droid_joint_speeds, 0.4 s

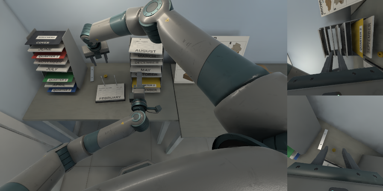R joints 91 -2 -120 54 -91 53 -121, 817 34 142, 37 2 -93, 6 -100 1, 61. L joints 31 7 -80 109 -48 -73 -18, 575 -149 202, 95 -30 -6, -5 2 -100, 18. Torso joints 742. Base. Camera 124 -22 715, 53 -18 -83, -31 -95 0

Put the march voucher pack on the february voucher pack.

[0.00, 0.00, 0.00, 0.00, 0.00, 0.00, 0.00, 0.52, 0.15, -0.21, 0.05, -0.27, 0.03, 0.10, 0.04, 0.86, 0.000, 0.000, 0.000, 0.000]
